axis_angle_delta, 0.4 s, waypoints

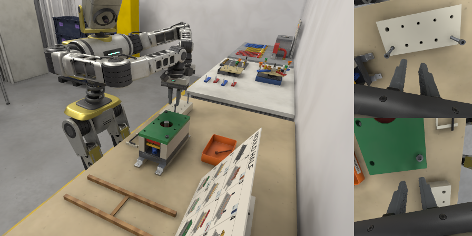R 409 40 1020, 0 -1 -100, -99 -16 0, 23. L 365 213 1021, 0 0 -100, 34 94 0, 23. Base. Camera 832 -778 1436, -39 79 -47, 88 47 6

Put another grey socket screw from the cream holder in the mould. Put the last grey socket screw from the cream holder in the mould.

right position: -2.2 5.2 0.1; rotation: 0.06 0.01 1.00 6.1
left position: -0.6 4.8 0.0; rotation: 0.00 0.01 1.00 45.5
base: 0.0 0.0 0.0
